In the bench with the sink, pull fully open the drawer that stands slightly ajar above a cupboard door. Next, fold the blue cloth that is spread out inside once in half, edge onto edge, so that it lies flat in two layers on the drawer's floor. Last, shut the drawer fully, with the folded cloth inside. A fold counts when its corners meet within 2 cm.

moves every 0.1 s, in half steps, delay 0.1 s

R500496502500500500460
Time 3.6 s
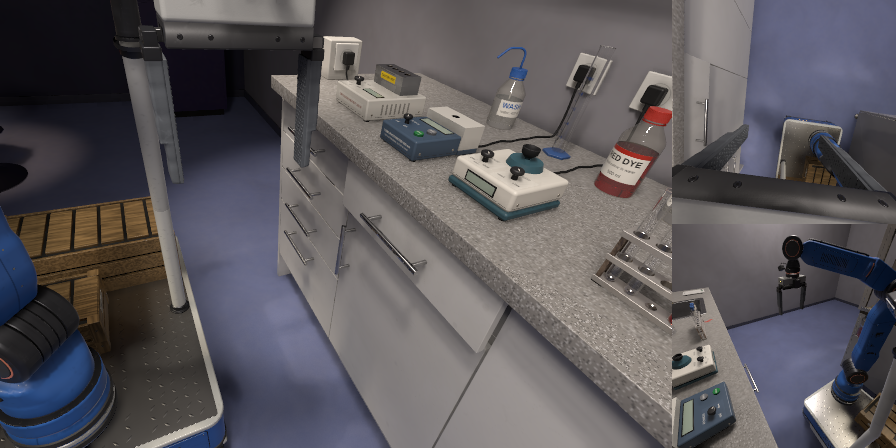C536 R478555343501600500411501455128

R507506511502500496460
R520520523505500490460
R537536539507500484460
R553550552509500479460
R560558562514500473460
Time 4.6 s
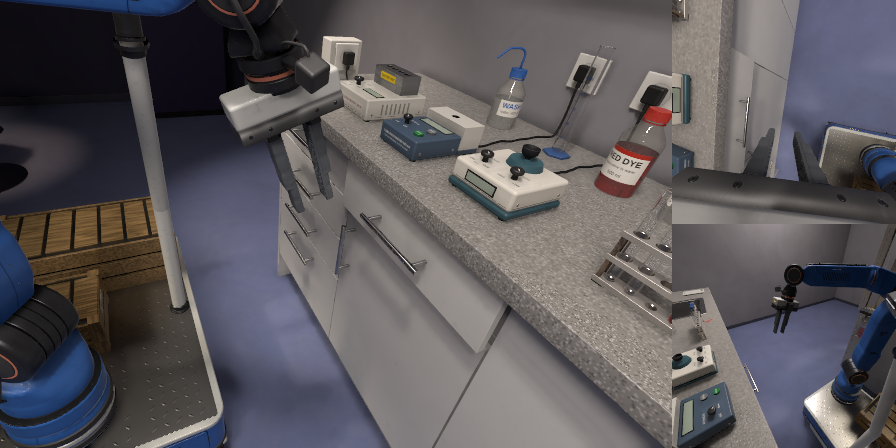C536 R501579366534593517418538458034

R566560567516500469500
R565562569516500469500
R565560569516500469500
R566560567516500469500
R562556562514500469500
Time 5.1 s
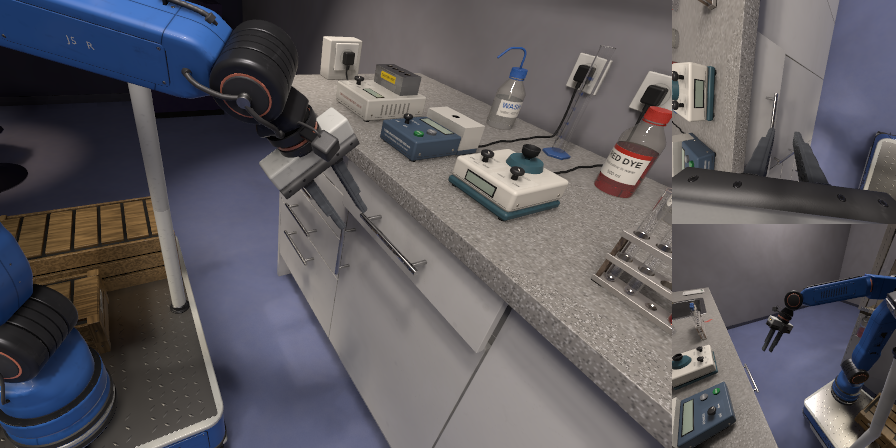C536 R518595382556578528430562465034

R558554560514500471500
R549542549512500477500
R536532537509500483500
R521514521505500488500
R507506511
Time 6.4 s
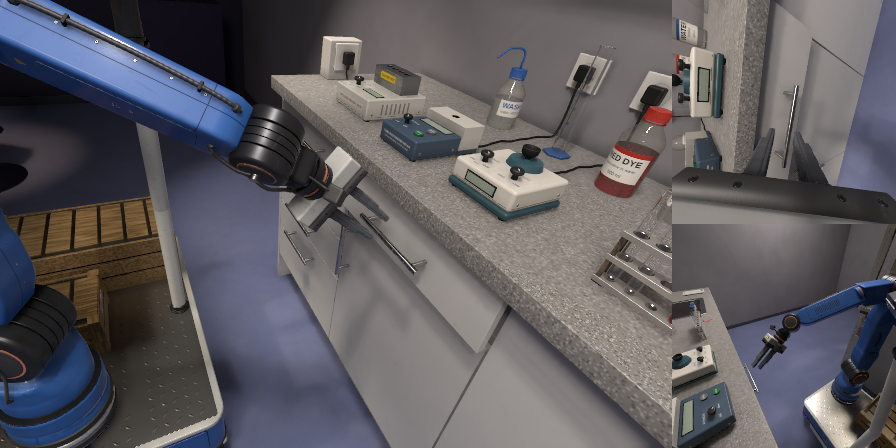C536 R529605393568564534443577471034

hold
R500496502
hold
R508508507
R519528511
R533548518
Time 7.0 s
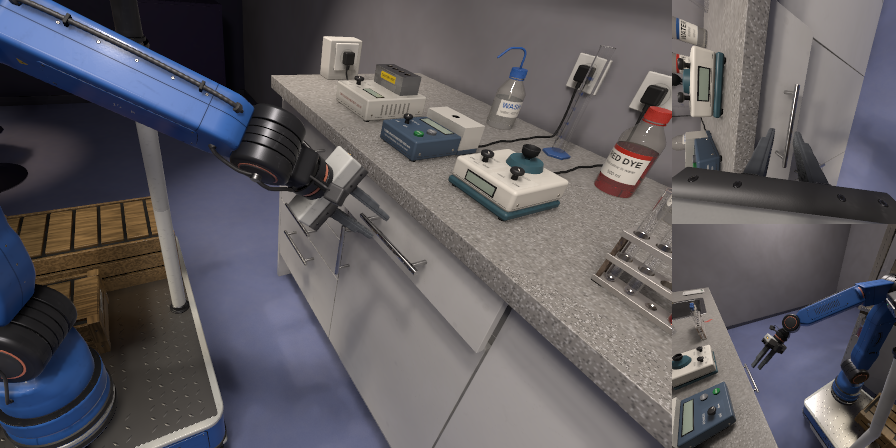C536 R531607394568564534442576471034

R541558521
R539556521
R531544518
R517526513
hold
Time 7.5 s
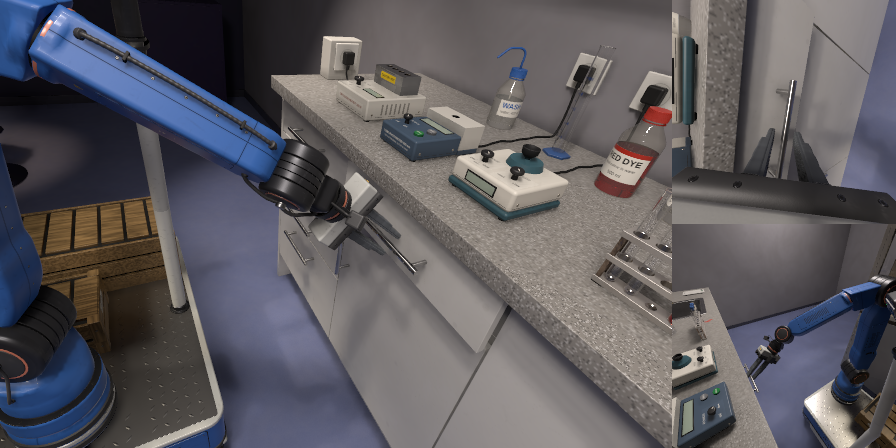C536 R539620399568565534442576471034

R500498502
R498494500502498500466
hold
hold
hold
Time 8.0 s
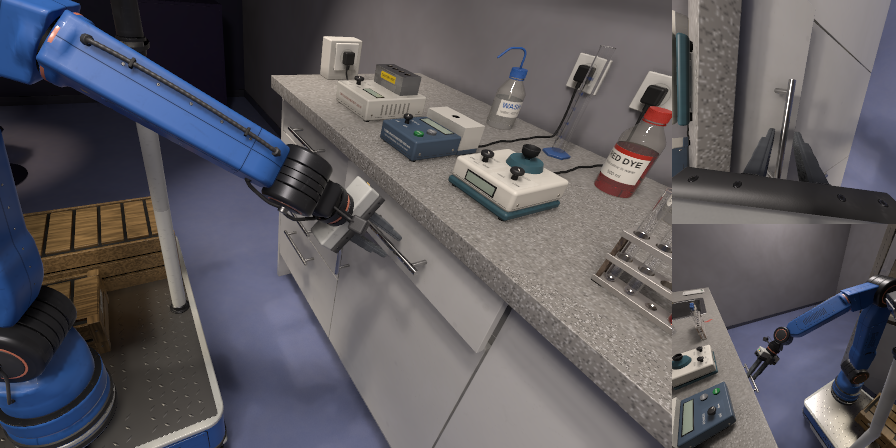C536 R539620399568564535443577471011

hold
hold
R498498502
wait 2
R494498500
R477498490
R453498479
R424498465
R409498456
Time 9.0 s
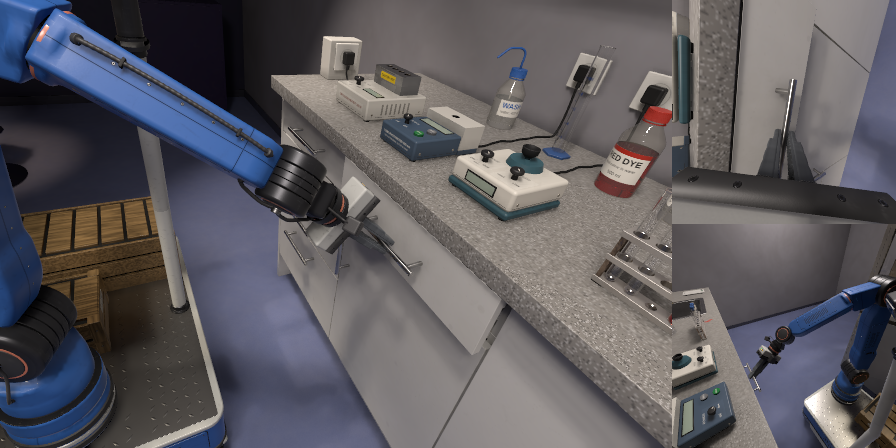C536 R532620395568564535443577471012

R397498451
R397498449
R397498449
R397498451
R397498451
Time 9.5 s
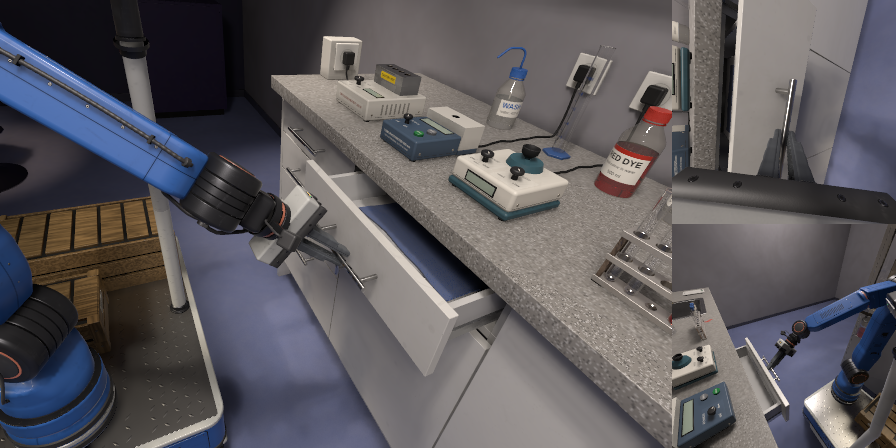C536 R509620383568564536443577471012

R397498451498502500500
R399498451
R399498451
R399498451
R399498451
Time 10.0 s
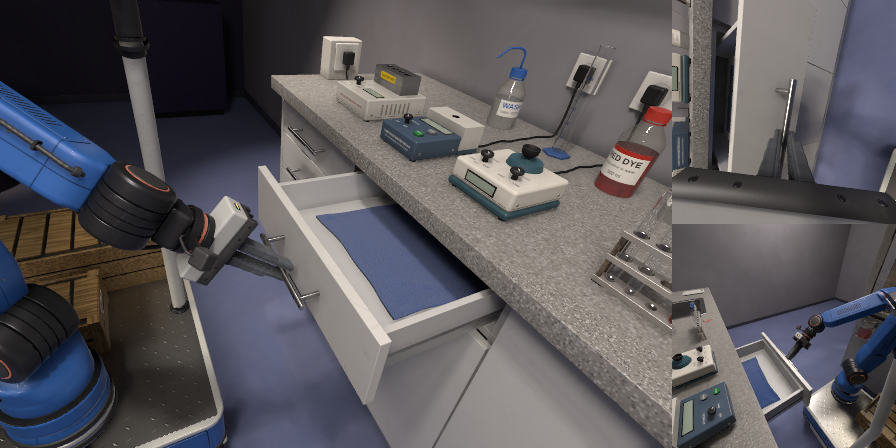C536 R484620370568564536443577471012

R399498451
R399498451
R401498451
R403498451500502500500
R407498454
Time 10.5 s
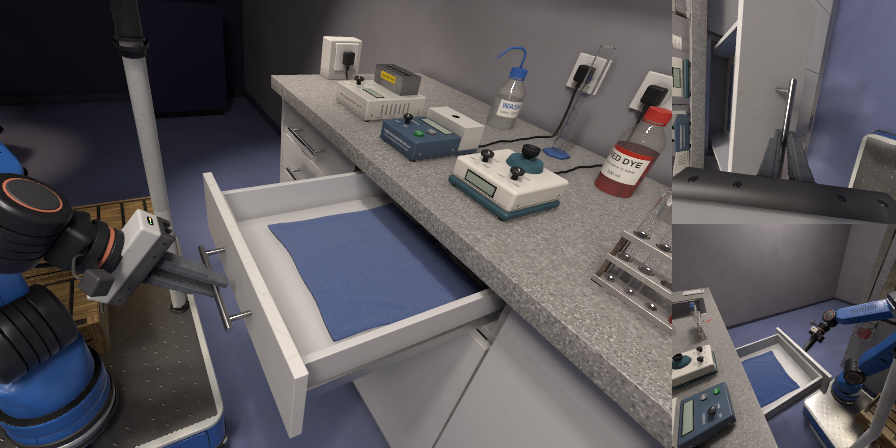C536 R458620358568564536443577471012

R417498458
R438498470498500502500
R459498481
R481498491
R494498498500500500500
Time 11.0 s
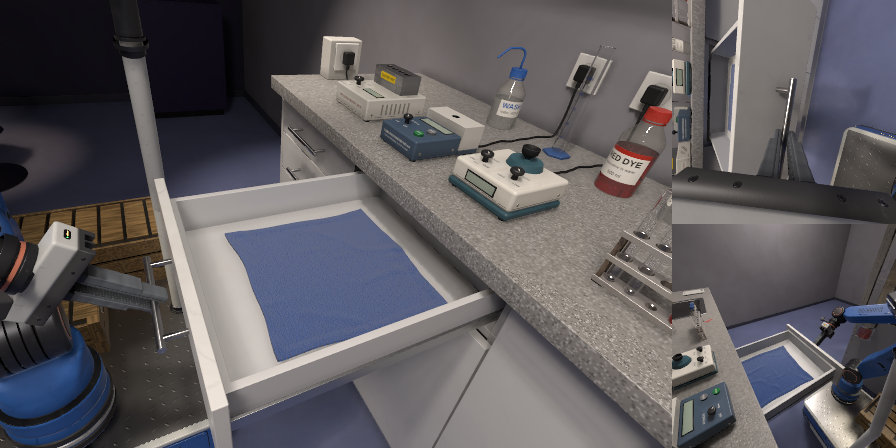C536 R441620349568564536443577471012

hold
hold
R498498500
R496498498
R490498495
R488498495
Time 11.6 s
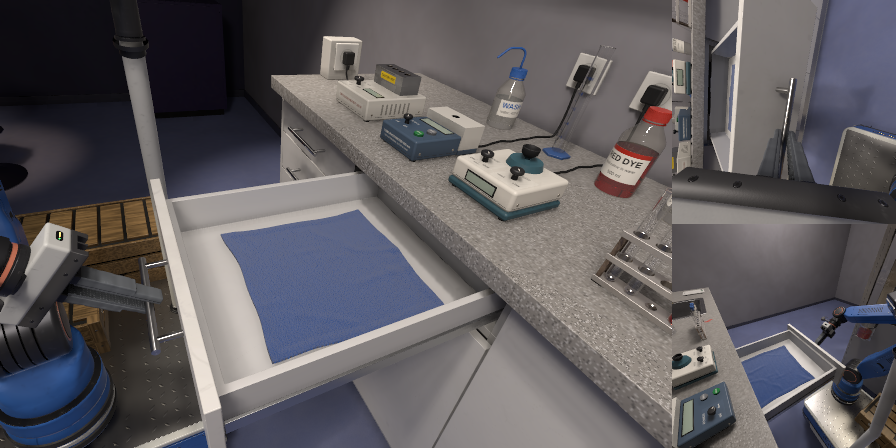C536 R441620349568563536444577471012

R488498493
R488498495
R488498493
R488498493
R500498502
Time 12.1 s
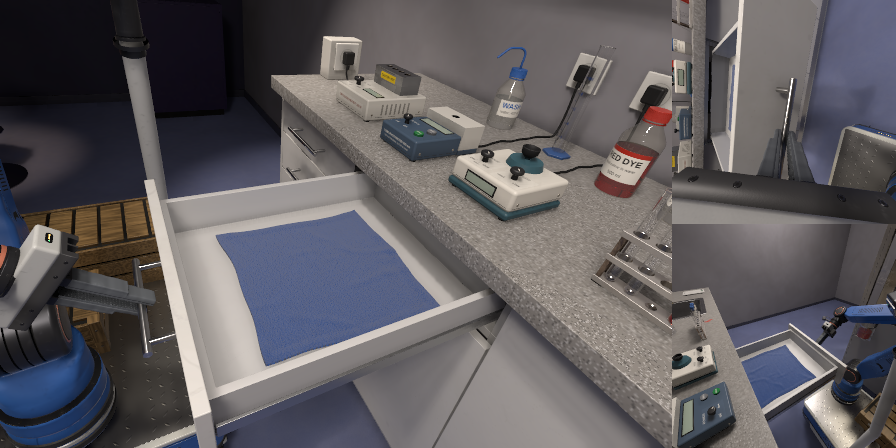C536 R439620348569563537444578471012

hold
hold
hold
R498498500
hold
R500498502500500500500
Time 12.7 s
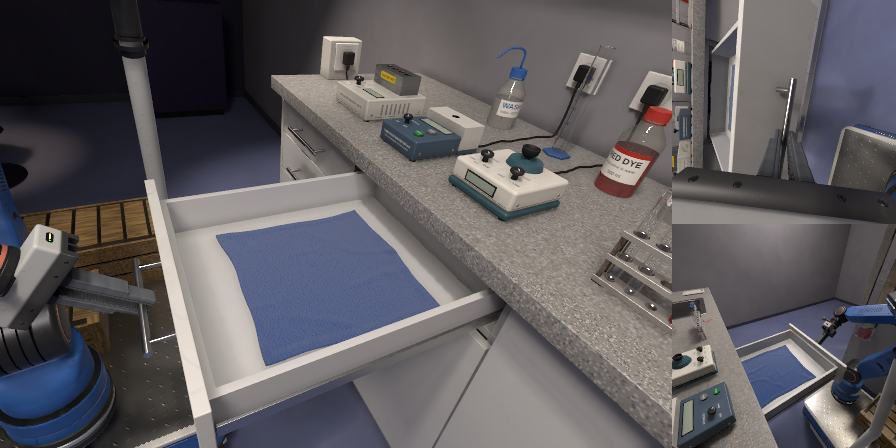C536 R439620348569563536444578471012

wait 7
R500498502500500500522
hold
hold
hold
hold
hold
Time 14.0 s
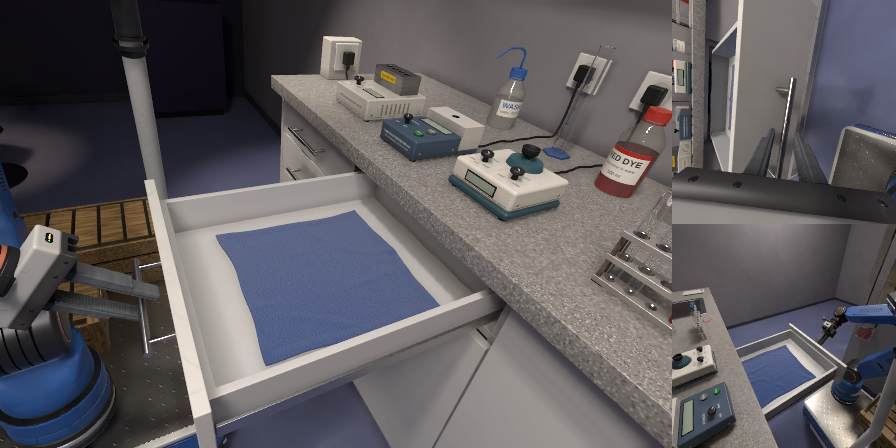C536 R439620348569563536444578471034

R500496500
R488486493498500502500
R473470486
R473442486496500506500
R484418493493500512500
R504410506491500517500
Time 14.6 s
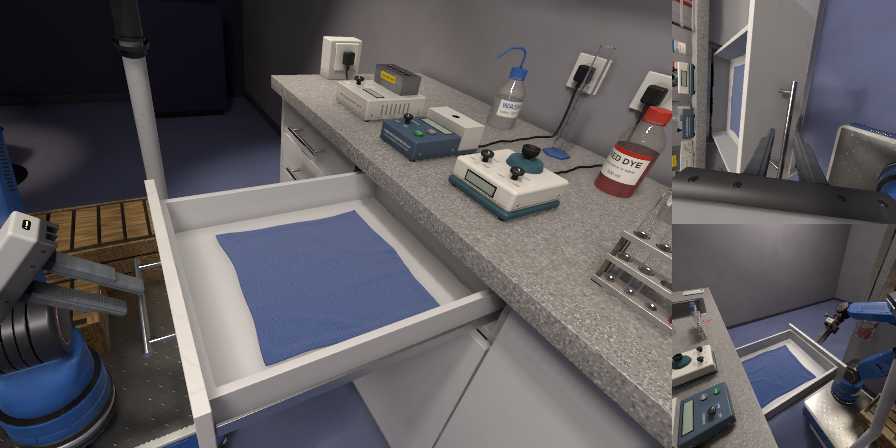C536 R434608345565568534439573469034

R521418515491500521500
R531428522491498519503
R536442529489492515500
R540456535487486511500
R543472541487478509500
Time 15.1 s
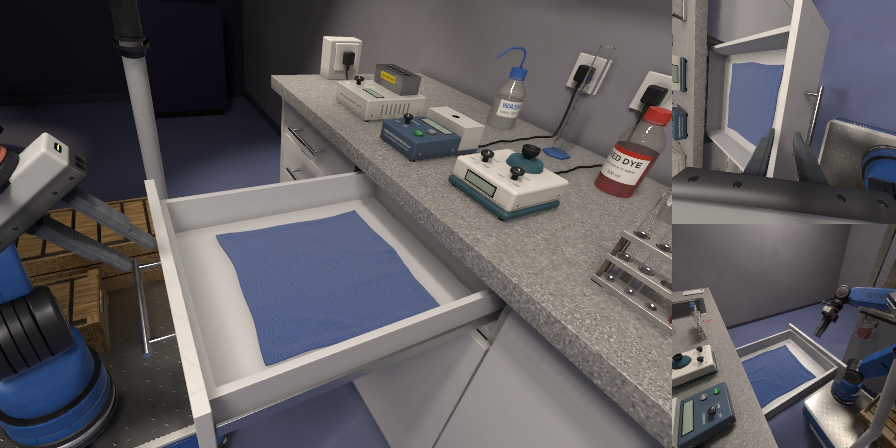C536 R441594351553580530431561460037

R547484547486472505500
R552494556486466503500
R556500560486464503500
R556504560486464505500
R556506560484464503500
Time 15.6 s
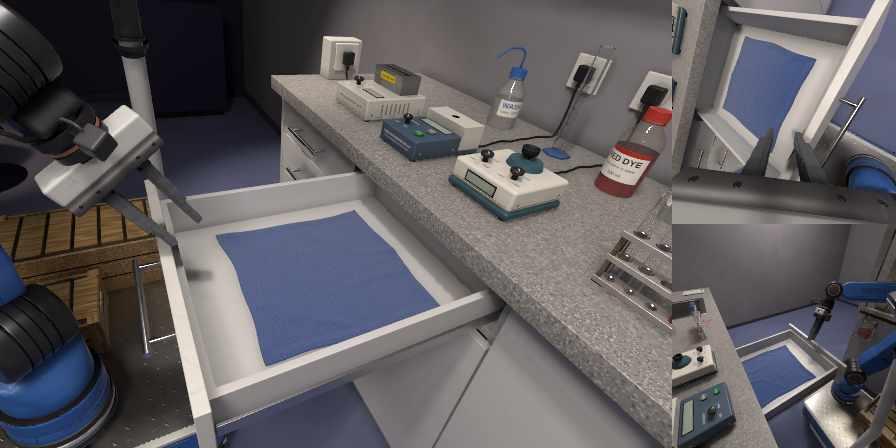C536 R456593365539587531445549432037

R556506560486464503500
R558504560486462505500
R558506558486462505500
R556506558486464505500
R556504558486464505500
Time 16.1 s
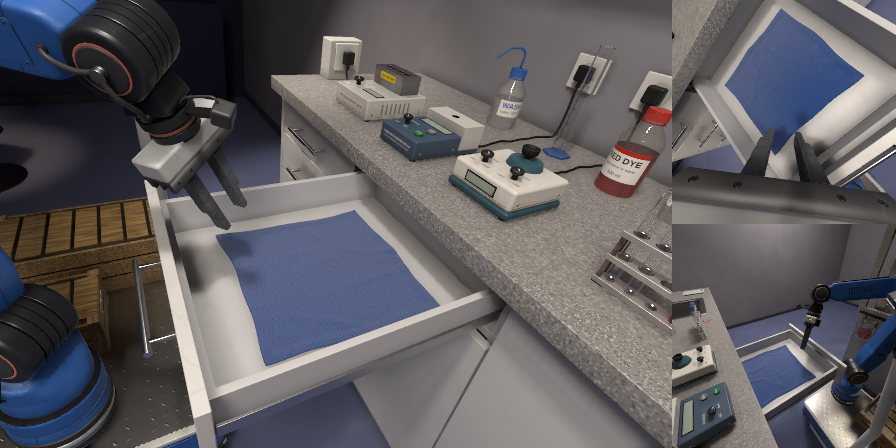C536 R470595380525593528468535412037

R556504558486464505500
R556504558486464503500
R556504558486466503500
R556504556484466505500
R556504556484464505500
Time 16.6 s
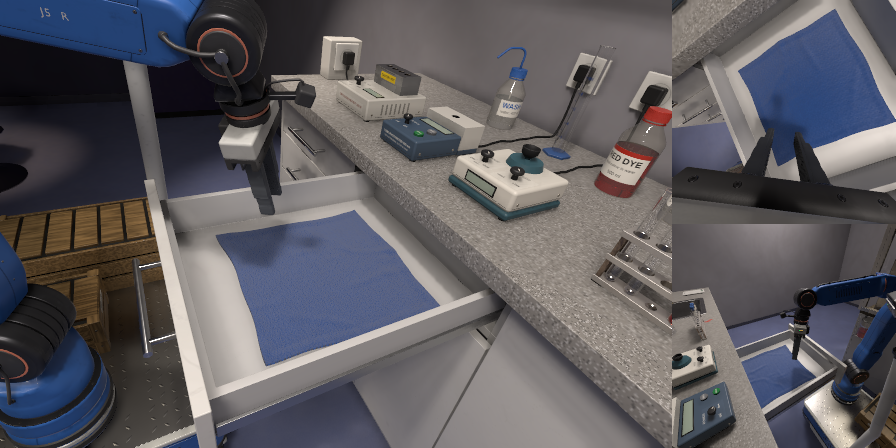C536 R484596394513597520495521402037

R556506554486464505500
R555510552486464505500
R555520552486466505500
R556530556486468505500
R558546558488472503500
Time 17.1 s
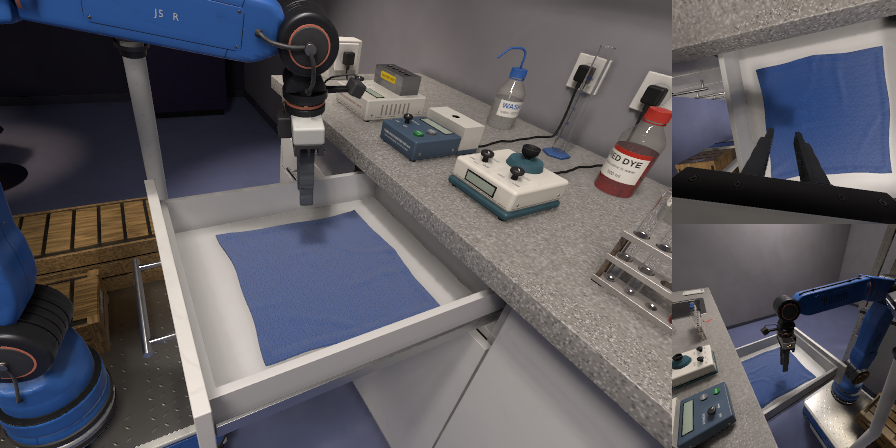C536 R498602407504599510524508403037

R560560558490474503500
R556568554490476503500
R553572552490478503500
R543562541492482501500
R530544530496488500500
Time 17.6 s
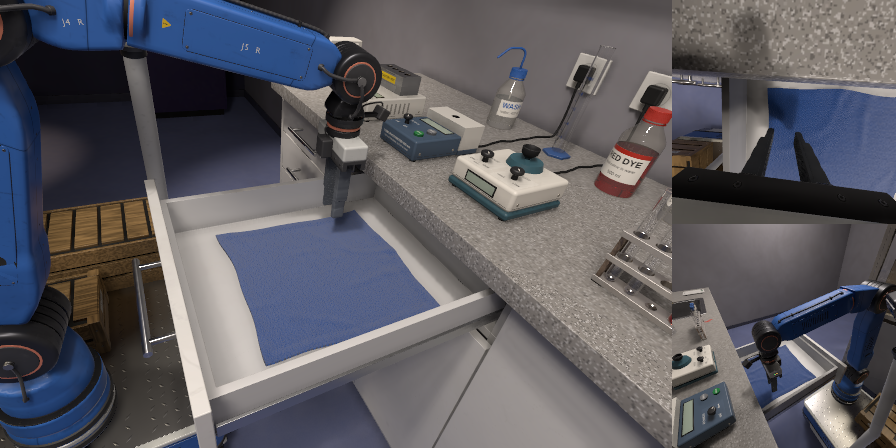C536 R511618419500600501541501409037

R517522517498492498500
R505506508
R500498502500500500500
hold
hold
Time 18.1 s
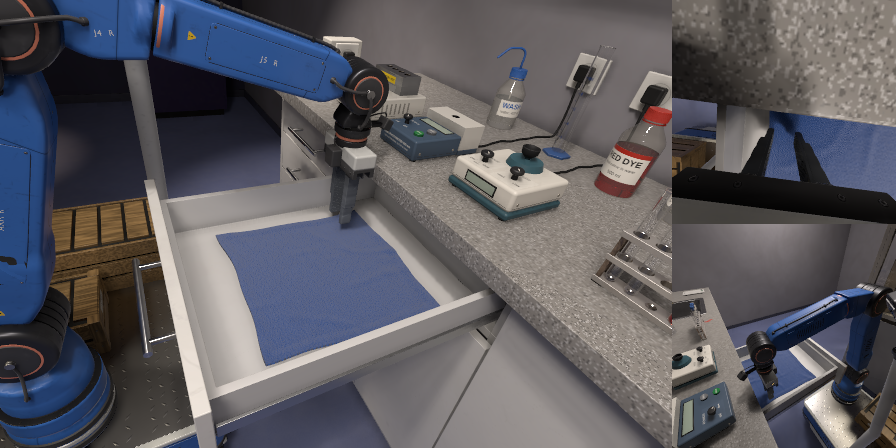C536 R513621421500600501544501410037

hold
hold
R496496500
R496496498
hold
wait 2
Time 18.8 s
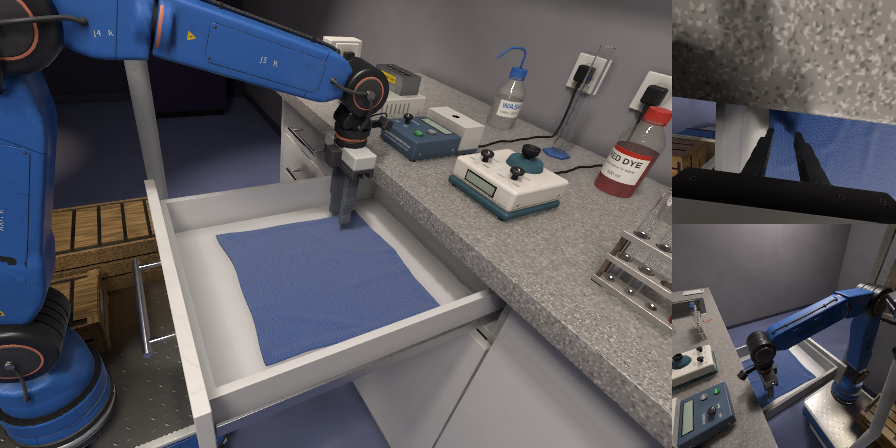C536 R513621421500600501544501410037

hold
R498500502
R498506504
R498508504
R498508504
R498506502
R500508504498502500500
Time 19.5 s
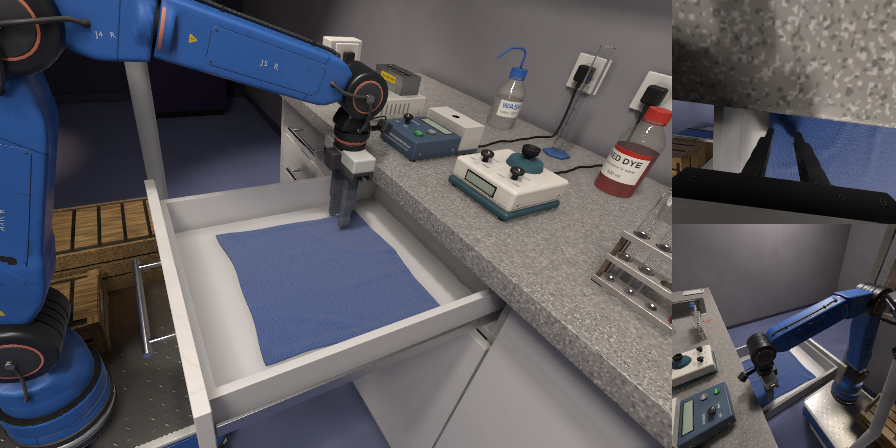C536 R513624422500600501544501410037

R500508502
R498508502
R498506500
R498506500
R498508500500500498497
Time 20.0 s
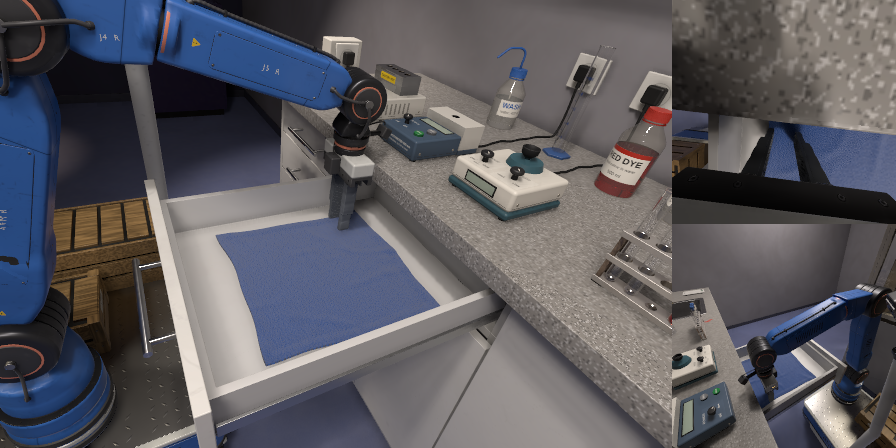C536 R513626422500600500543500410037

R498496500500500500500
hold
R498498502500500500496
hold
hold
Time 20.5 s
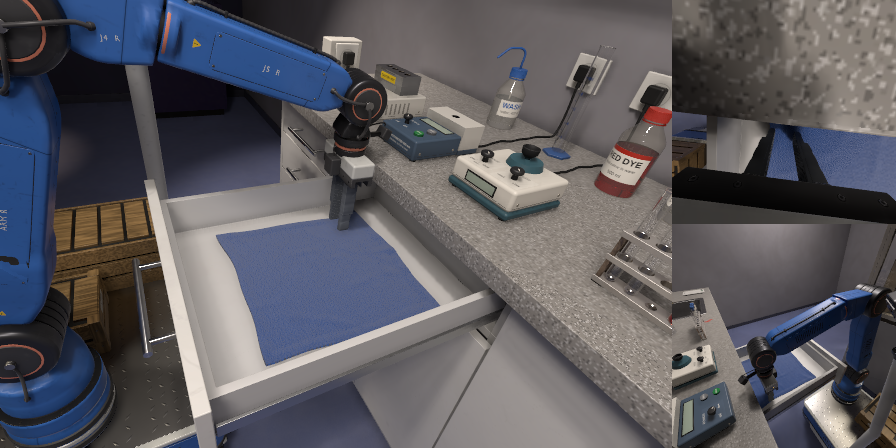C536 R513626422500600500543500410033

R498498500
R498498500500500500503
hold
R498500500500500500495
hold
R500500496500500500490
R500502494
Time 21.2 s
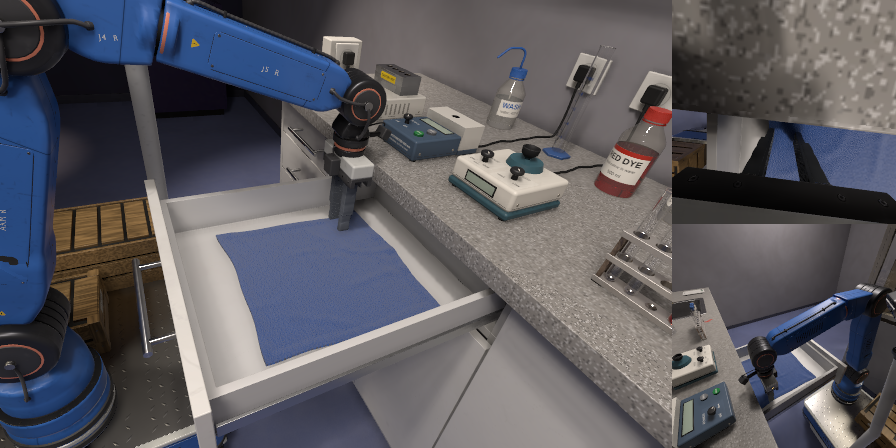C536 R513626421500600500543500410023

R502502494500500500490
R502500494500500500490
R502502494500500500495
R500502494
R500500494498500500493
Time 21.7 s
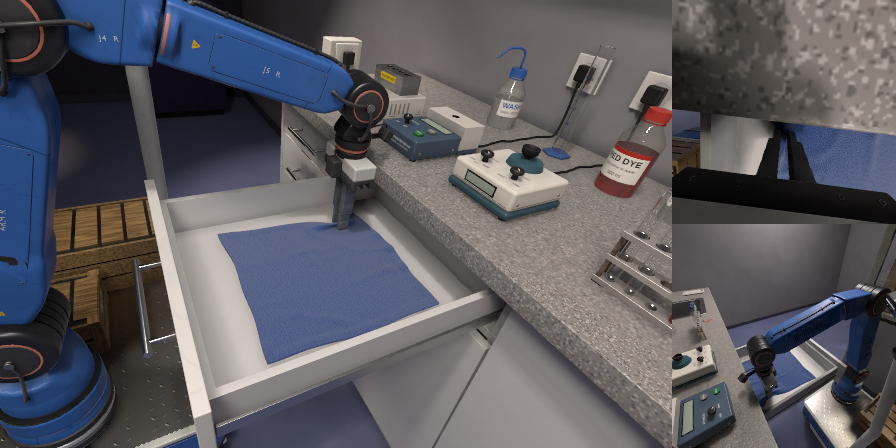C536 R514626420500600501543501410013

R500502494
R502502494498500500494
R500502496
R500502496500500500500
hold
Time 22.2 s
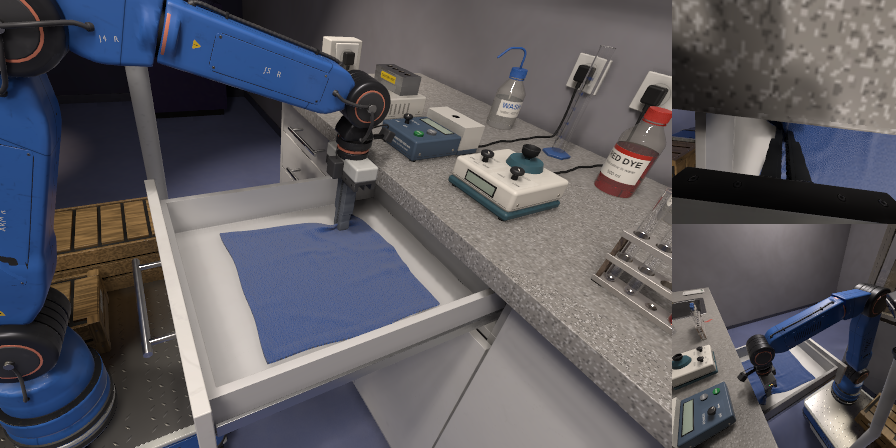C536 R515626418500600500543500410007

hold
hold
R498500500
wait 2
R503478492
R507460482
R519444463504500502500
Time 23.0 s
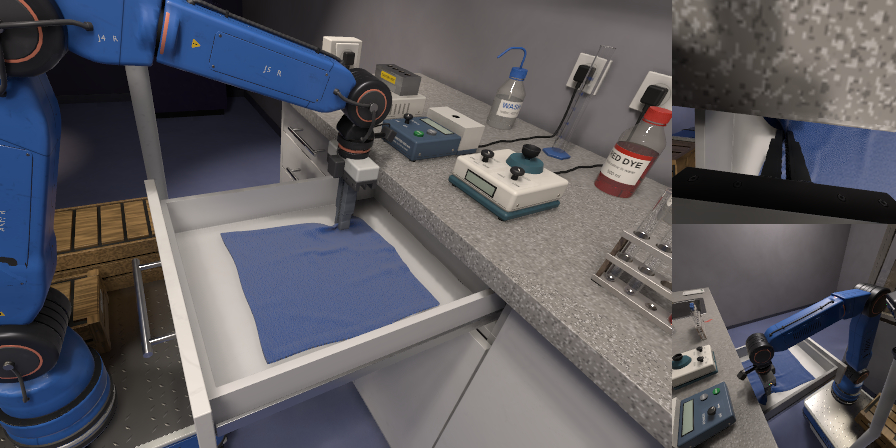C536 R516623417500600500543500410006

R526440448508500505500
R535446432512500505500
R539454424514500505500
R542468417514500507500
R542478415512500507500
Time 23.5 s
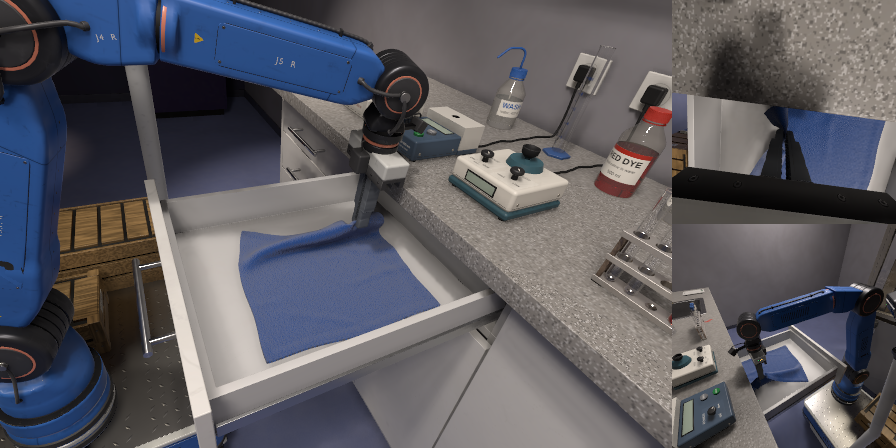C536 R525611400495599511543512410006

R544494415510500505500
R544504417510500505500
R539516423508500505500
R535524430506500502500
R528532440
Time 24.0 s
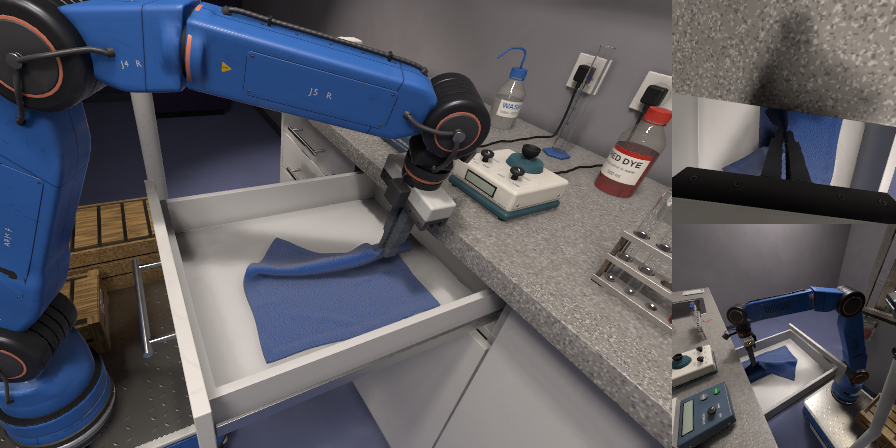C536 R535614380491598519542521412006

R526536448
R519532461
R514524471
R507510484
hold
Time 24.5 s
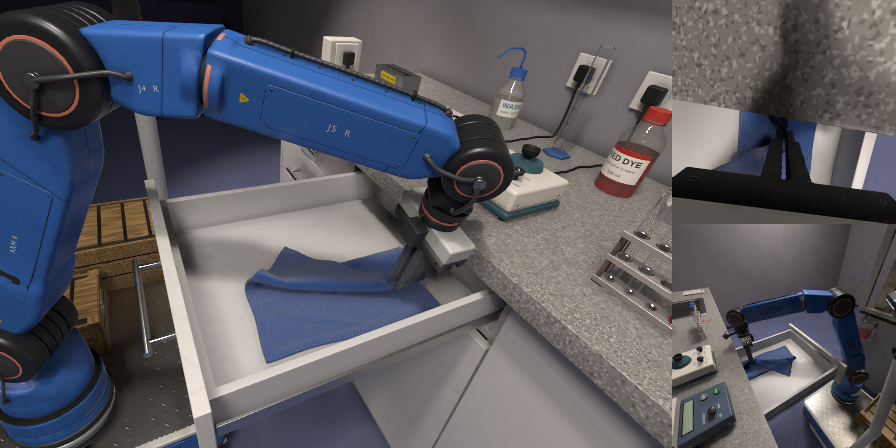C536 R541622370491598519542521412006

hold
R498496500
hold
R498496500500500500530
hold
hold
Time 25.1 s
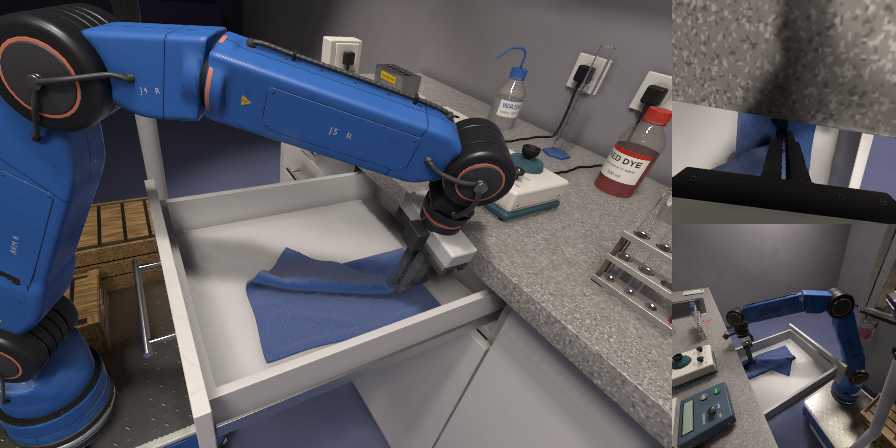C536 R541621370491598519542521412006

hold
hold
hold
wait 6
R498484502
R498462502
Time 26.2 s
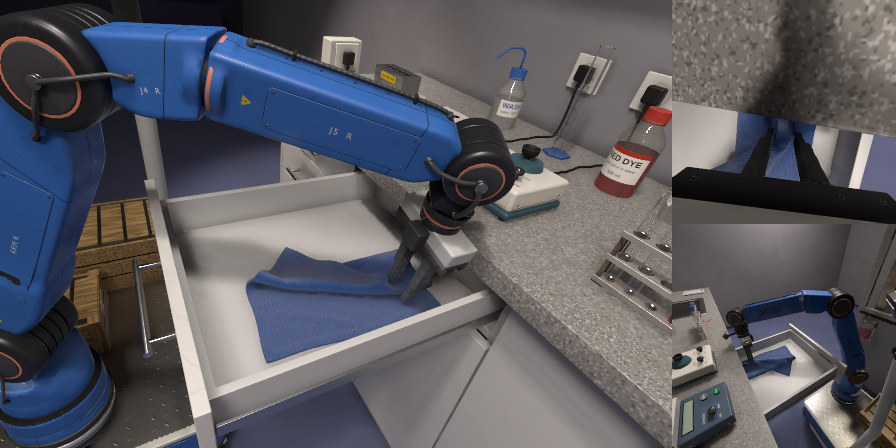C536 R541620370491598519542521412036

R481444507498500498506
R455442517494502498500
R426454529490502495500
R407474536488502495500
R395488539488502495500
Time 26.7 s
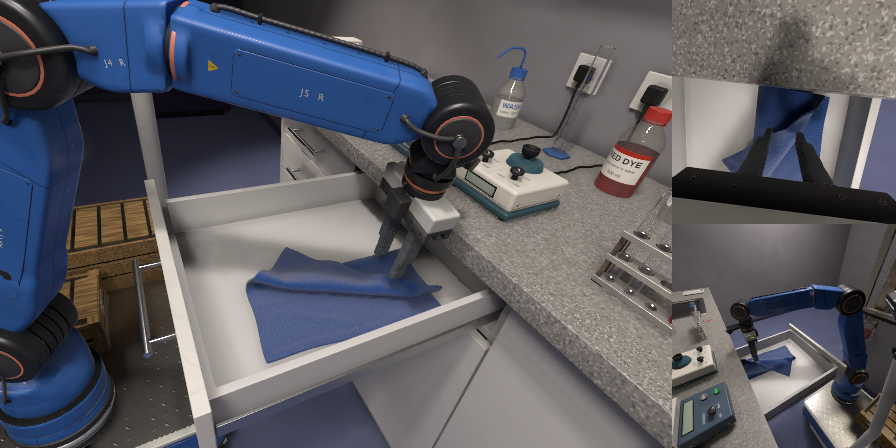C536 R528610375494599513541515410042

R393492541488502495500
R393496539486502495500
R395502539486502495500
R401516537488502495500
R414536532492502497500
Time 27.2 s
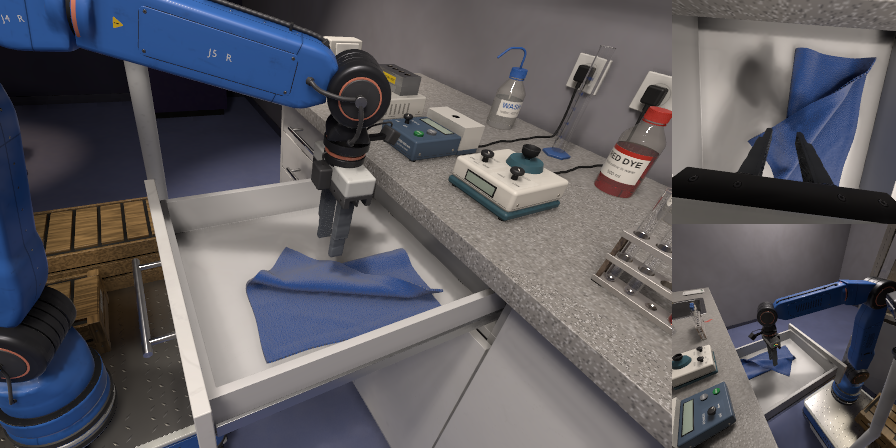C536 R502612384499600502540503408042

R432546525496502500500
R453542517496500500500
R473524512
R488508505
hold
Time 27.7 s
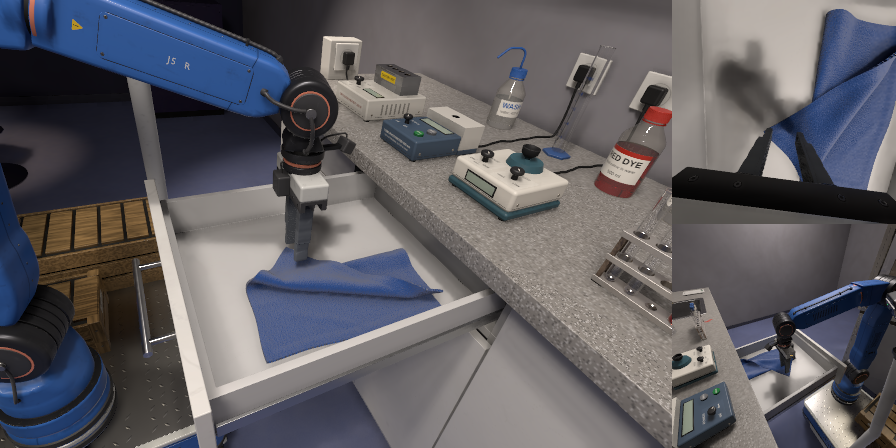C536 R492621388500600499540499408042

hold
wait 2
R500498502
R502498504
hold
hold
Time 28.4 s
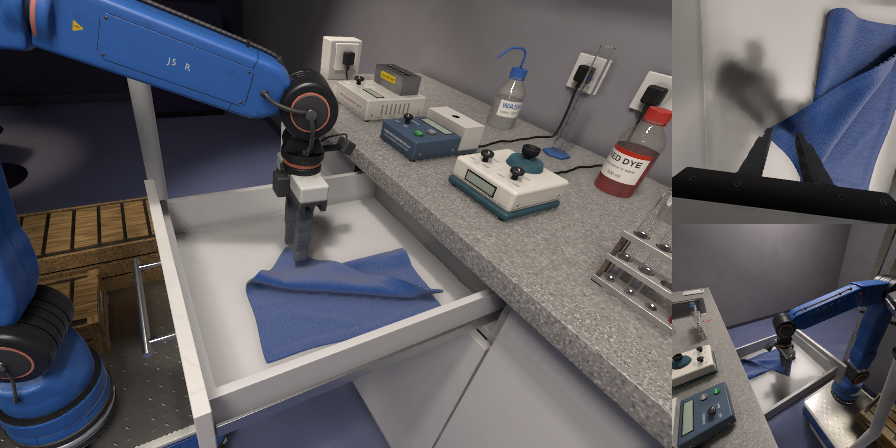C536 R492621388500600500540500408042

hold
R498498502
R496502504
R494506506
R492508505
R492508503
R494508504502500498500
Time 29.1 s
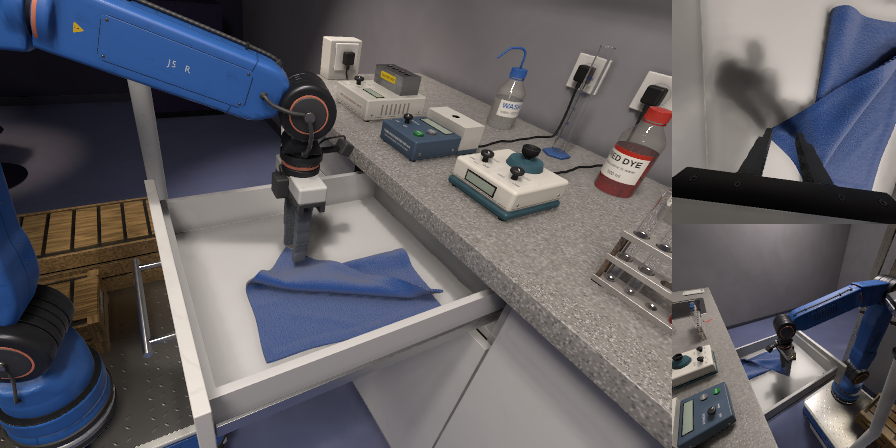C536 R491623389500600500540500408042

R496508504
R496508504
R498508504
R498508502
R498508502
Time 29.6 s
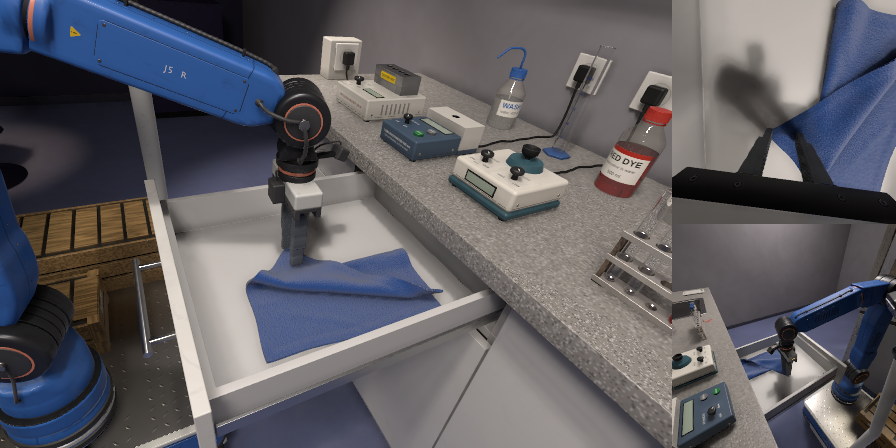C536 R490626390501600500540500408042

R498508500
R500508502
R498496502
hold
hold
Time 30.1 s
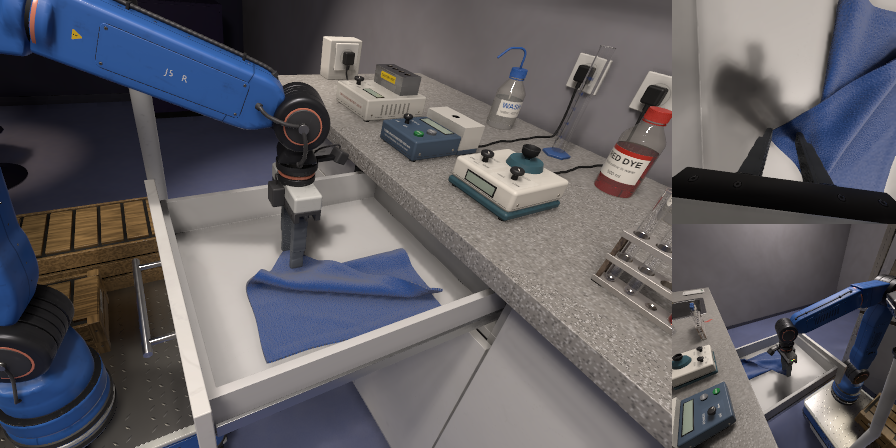C536 R490626389501600500540500408042

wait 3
R500498500
R500500500
R500502500500500500490
R500500498
R502500494500500500490
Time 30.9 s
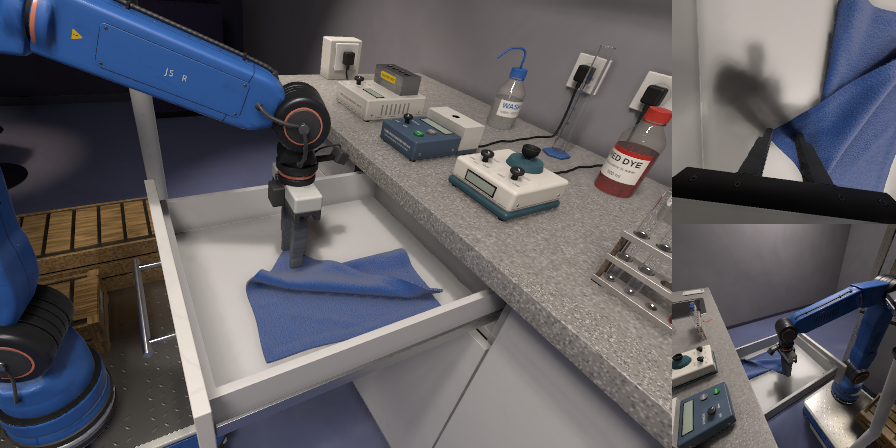C536 R490626389501600500540500408042

R503502492
R503502492500502500490
R503502492500502500490
R503500492500500500490
R503500490500500500490
